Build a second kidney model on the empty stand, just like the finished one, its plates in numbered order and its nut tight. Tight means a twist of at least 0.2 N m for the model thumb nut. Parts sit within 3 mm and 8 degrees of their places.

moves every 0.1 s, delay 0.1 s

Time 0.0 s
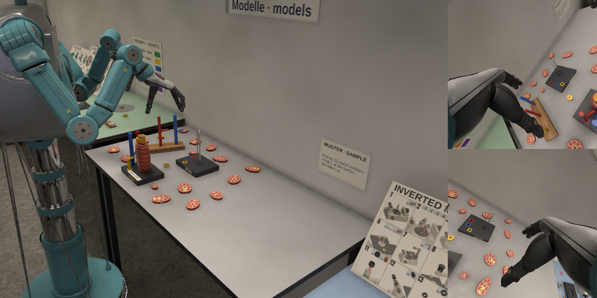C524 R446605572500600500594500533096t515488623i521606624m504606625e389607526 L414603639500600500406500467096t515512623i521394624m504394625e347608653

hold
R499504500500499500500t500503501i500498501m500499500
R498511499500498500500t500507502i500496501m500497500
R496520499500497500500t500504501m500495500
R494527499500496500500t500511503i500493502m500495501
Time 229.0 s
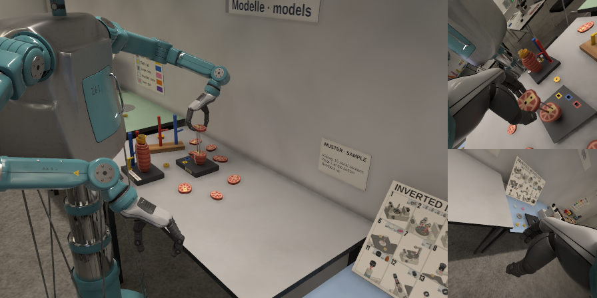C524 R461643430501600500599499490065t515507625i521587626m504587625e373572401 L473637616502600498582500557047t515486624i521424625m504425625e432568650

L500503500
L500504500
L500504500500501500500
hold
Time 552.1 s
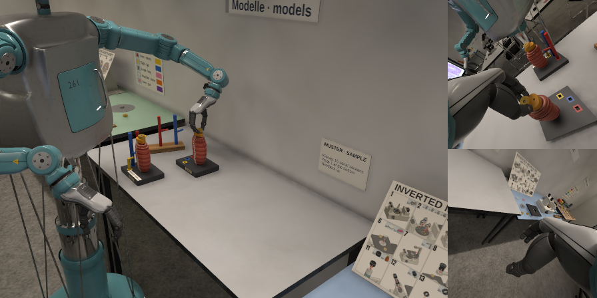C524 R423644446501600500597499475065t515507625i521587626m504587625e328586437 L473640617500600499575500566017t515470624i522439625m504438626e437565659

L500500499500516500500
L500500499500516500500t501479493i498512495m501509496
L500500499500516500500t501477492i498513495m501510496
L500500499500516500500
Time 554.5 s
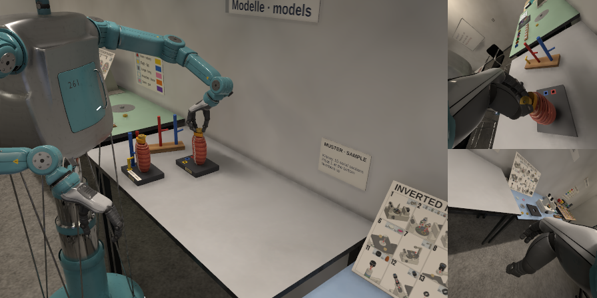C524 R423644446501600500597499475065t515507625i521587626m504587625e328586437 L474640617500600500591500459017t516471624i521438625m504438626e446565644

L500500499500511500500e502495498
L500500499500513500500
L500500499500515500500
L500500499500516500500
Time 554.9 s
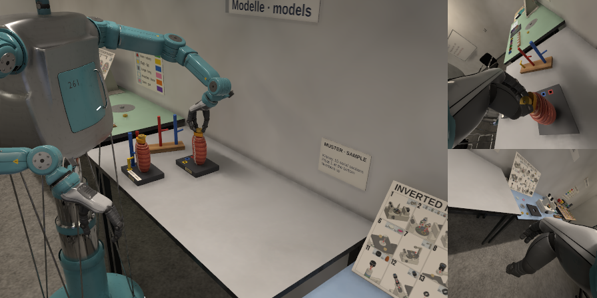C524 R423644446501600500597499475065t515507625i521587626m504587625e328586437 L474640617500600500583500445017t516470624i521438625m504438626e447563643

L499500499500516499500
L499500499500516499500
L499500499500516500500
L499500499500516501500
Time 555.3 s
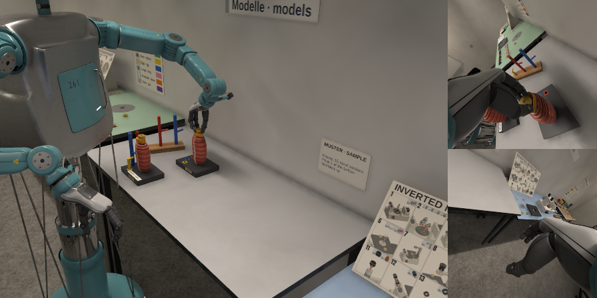C524 R423644446501600500597499475065t515507625i521587626m504587625e328586437 L474640617500600500568500427017t516471624i521438625m504438626e447562643

L499500499500516500500
L499500499500516500500
L499500499500516500500
L499500499500516500500
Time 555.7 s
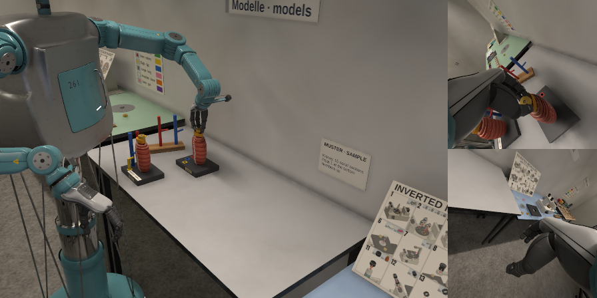C524 R423644446501600500597499475065t515507625i521587626m504587625e328586437 L474640617500600500549500413017t516471624i521438625m504438626e447561644

L499500499500516500500
L499500499500516500500
L499500500500515500500
L499500500500515500500t499477492
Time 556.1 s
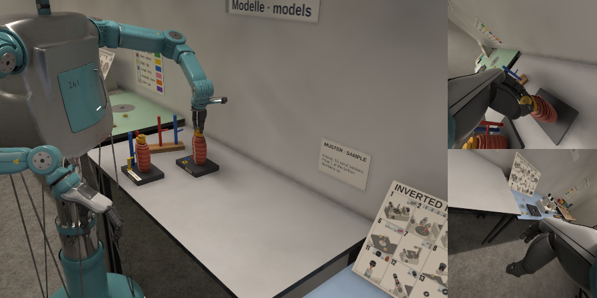C524 R423644446501600500597499475065t515507625i521587626m504587625e328586437 L474640617500600500528500404017t516470624i521438625m504438626e447560645

L499500499500516500500
L499500499500516500500t499480493i499512496m500509496
L499500500500516500500t499477492i499513495m500510496
L499500500500514500500
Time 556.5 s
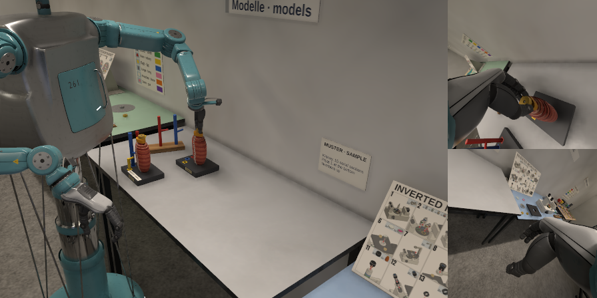C524 R423644446501600500597499475065t515507625i521587626m504587625e328586437 L474640617500600500505500400017t516470624i521438625m504438626e446559647

L499500500500511500500
L499500500500508500500
L499500499500505500500
L499500499500503500500
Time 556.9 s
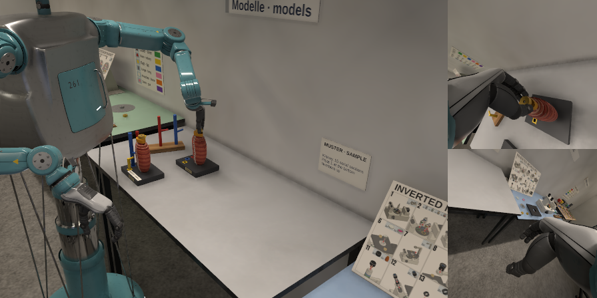C524 R423644446501600500597499475065t515507625i521587626m504587625e328586437 L474640617501600501490501400017t515470624i521438625m504438626e446558648

hold
L499500500
hold
Lt499483495i500510497m500508497
Lt500494499i500503499m500503499
Lt500501500i500499500m500499500
Lt500501500i499499500
Lt500502500i500498500m500498500
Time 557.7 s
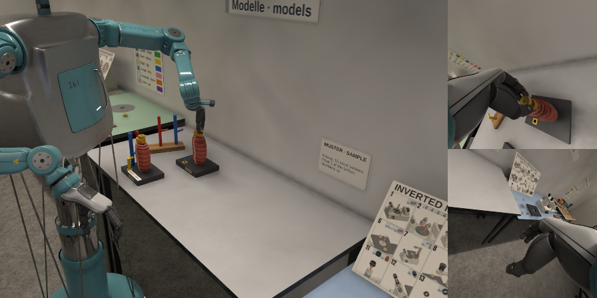C524 R423644446501600500597499475065t515507625i521587626m504587625e328586437 L474640617500600500488501401022t516473625i521436625m503436626e446558648

Lt500502500i500498500m500498500
Lt500505500i500495500m500493500
Lt500508500i500491500m501488499
Lt500506500i500493500m501491499
Lm500496500
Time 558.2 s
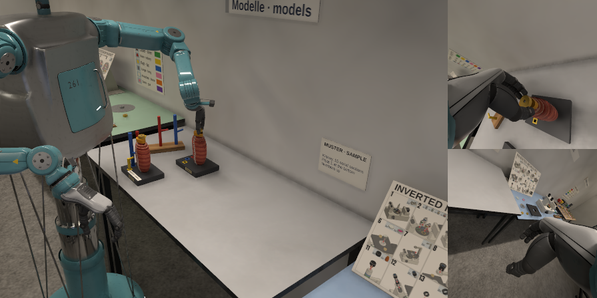C524 R423644446501600500597499475065t515507625i521587626m504587625e328586437 L474640617500600500489500401037t516479625i521428625m504426625e446558648

Lm500501500
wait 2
L499497500500498500500t500499500
L498495500500495500500
L499497500499491500500
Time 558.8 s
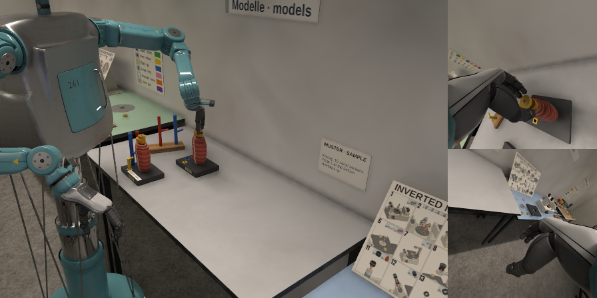C524 R423644446501600500597499475065t515507625i521587626m504587625e328586437 L474640617501600500491501400038t515480625i521427625m504426625e446558648

L500499500500485500500
L500500500500477501500
L500500499500470501500
L500500500500463500500
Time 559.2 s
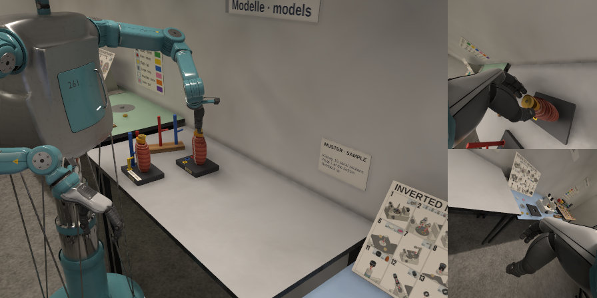C524 R423644446501600500597499475065t515507625i521587626m504587625e328586437 L473639617500600500512500401038t516479625i521427625m504427625e446559647

L500501500500458500500
L500500500500456500500e501505494
L500500500500456500500e500504497
L501500500500456500500e498504501
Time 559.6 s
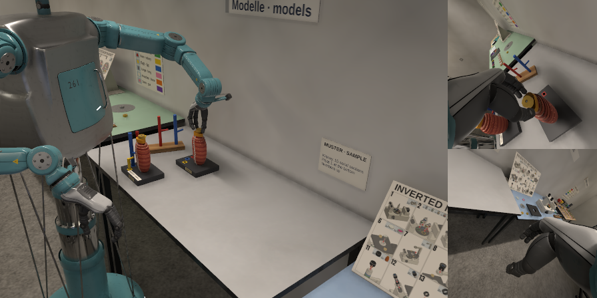C524 R423643446501600500597499475065t515507625i521587626m504587625e328585438 L473639617500600500571500430038t516479625i521427625m504427625e447563643

L500500500500455500500
L500500501500455500500
L501500501500456500500
L500500500500456500500
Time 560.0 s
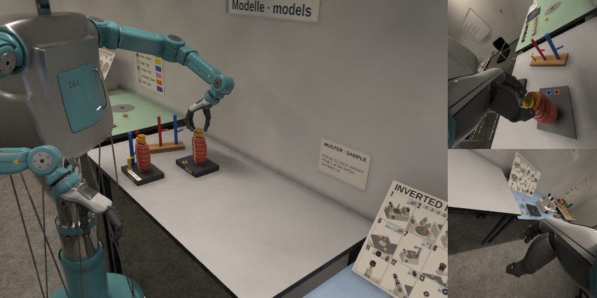C524 R423644446501600500597499475065t515507625i521587626m504587625e328586437 L473639616500600500599500489038t516479625i521427625m504427625e445565647

L500500500500455499500
L500500500499455499500
L500500501499456500500
L500500501499456500500
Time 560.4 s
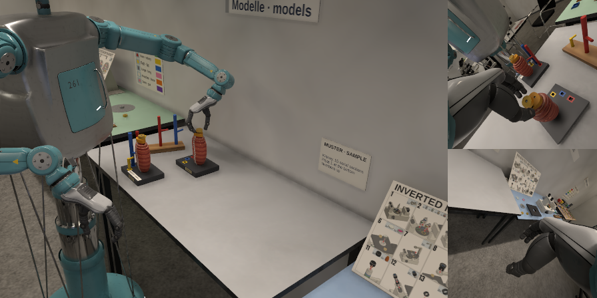C524 R423644446501600500597499475065t515507625i521587626m504587625e328586437 L474639616500600500585499552038t516479625i521427625m504427625e438565657

L500500500500455500500
L500500500500455500500
L499500500499455499500
L499500500499455499500
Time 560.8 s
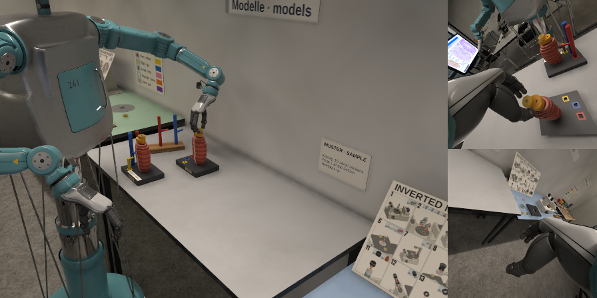C524 R423644446501600500597499475065t515507625i521587626m504587625e328586437 L474639616500600501535499594038t516479625i521427625m504427625e428563670

L499500500499456499500
L499500500500461500500
L498501500500466500500
L499501499500474499500
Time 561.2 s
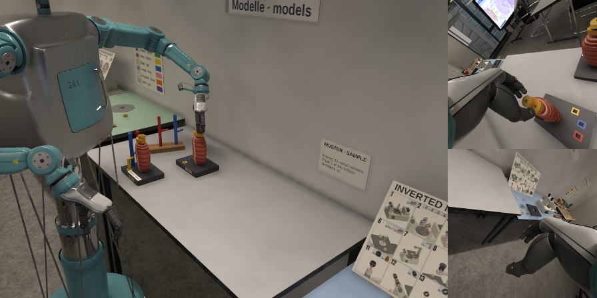C524 R423644446501600500597499475065t515507625i521587626m504587625e328586437 L474639617500600501475499597038t516479625i521427625m504427625e419558678

L499501499499480499500
L499502499499486500500
L499502499500491500500
L499502499500495500500
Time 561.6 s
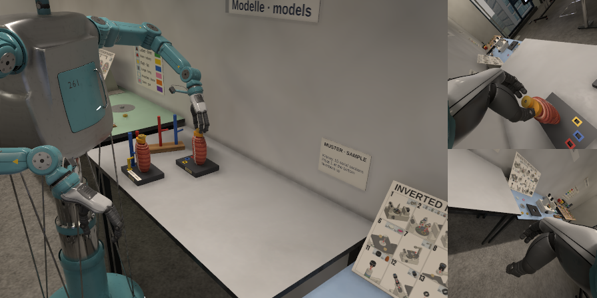C524 R423644446501600500597499475065t515507625i521587626m504587625e328586437 L474640616500600500449500586038t516479625i521427625m504427625e416557679

hold
L500500500500499500500
hold
hold
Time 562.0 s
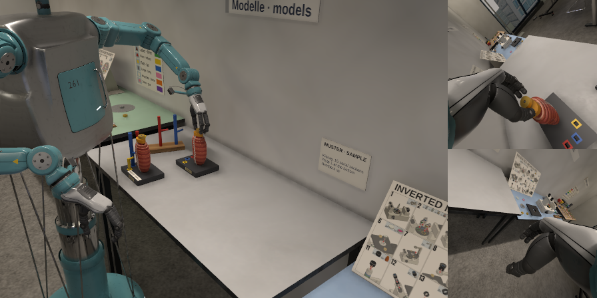C524 R423644446501600500597499475065t515507625i521587626m504587625e328586437 L474640616500600500446500584038t516479625i521427625m504427625e416557679

Lt500496500i500503500m500503500
Lt500494500i500505500m500505500
Li500505500m500505500
Lt499495500i500505500m500505500
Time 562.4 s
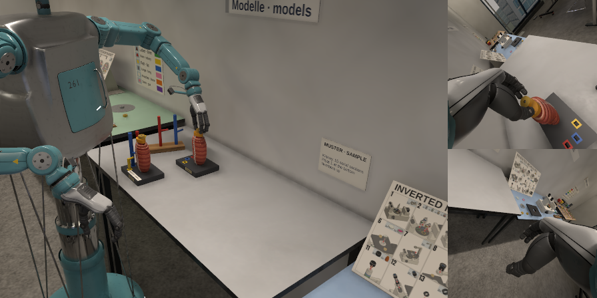C524 R423644446501600500597499475065t515507625i521587626m504587625e328586437 L474640616500600500446500584028t516474625i521431625m504431625e416557679

Lt499495500i500505500m500505500
Lt499500500i500505500m500505500
Li500505500m500505500
Lt500501499m500505500
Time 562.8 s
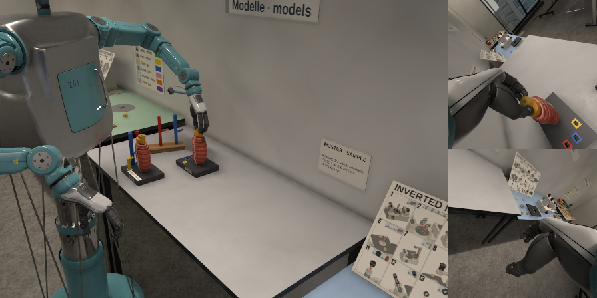C524 R423644446501600500597499475065t515507625i521587626m504587625e328586438 L474640616500600500446500584022t515474625i521436626m504437626e416557680

Li500500499m500503500
Lt501488497i499506498m500502498
Lt502479495i499511497m500504498
Lt502474492i499515495m500507497
Lt501479493i499513495m500507497
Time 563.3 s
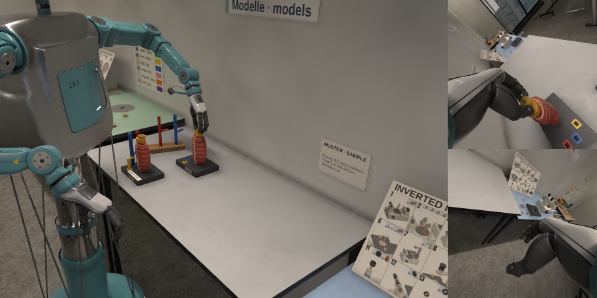C524 R423644446501600500597499475065t515507625i521587626m504587625e328586437 L473640616500600500446500584018t516471624i521438625m504438625e416557680

Lt500484495i500511496m501506497e502497499
L501500500500502500500
L501500500500505500500
L500500500500509500500t500483495
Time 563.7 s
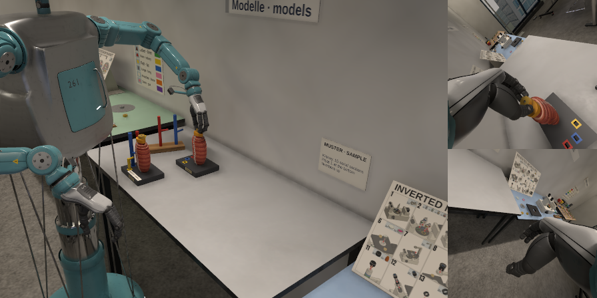C524 R423644446501600500597499475065t515507625i521587626m504587625e328585438 L473640616500600500448500585018t516471624i522438625m505438625e417556679

L500500500500511500500t500480494i498512496m500507497
L500501500500513500500t500484496i499510497m500506498
L500501500500515500500t500483495i499511497
L501501500500516500500t501480494i499512496
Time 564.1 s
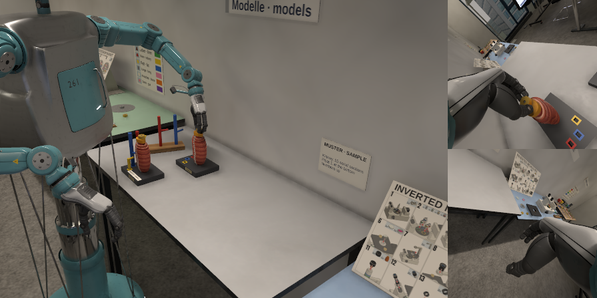C524 R423644446501600500597499475065t515507625i521587626m504587625e328585438 L473640616500600500463500593018t516471624i521438625m504438625e418558678

L501501500500516500500t501478493i499514495m500508497
L501500500500516500500t501477492
L501501500500515500500
L501501500500515500500
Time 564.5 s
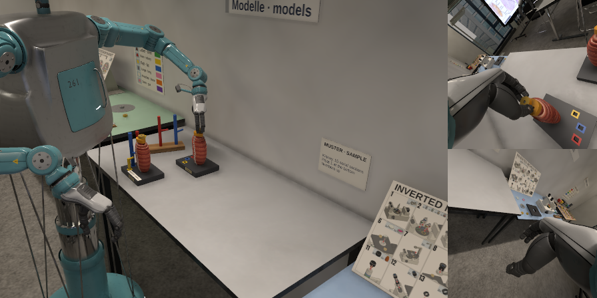C524 R423644446501600500597499475065t515507625i521587626m504587625e328585438 L473640616500600500486500599017t516471624i522439625m504438625e421560676

L501500500500516500500
L501500500500516500500
L501500499501515500500
L501500499501515500500
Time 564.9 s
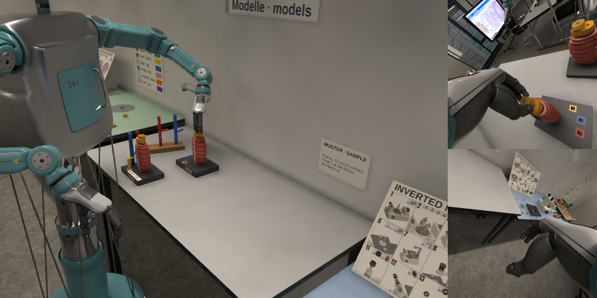C524 R423644446501600500597499475065t515507625i521587626m504587625e328585438 L473640616500600499509500600017t516471624i522439625m504438625e425561673

L501500499500516500500
L501500499500516500500
L501500499500516500500
L501500499501516500500
